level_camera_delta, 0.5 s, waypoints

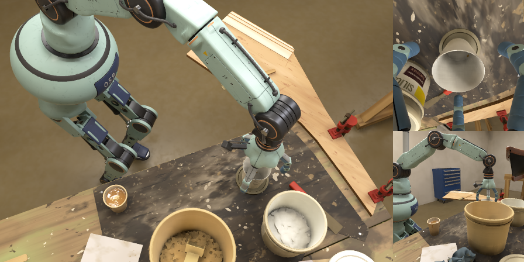R 188 942 423, 0 100 0, 54 0 84, 122, tips 0 -69 147, 60 34 147, -60 34 147. Camera 1832, 3 87 49, 100 -3 0

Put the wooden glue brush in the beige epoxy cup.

R502429525500521501464t500513500i481488500m519489500
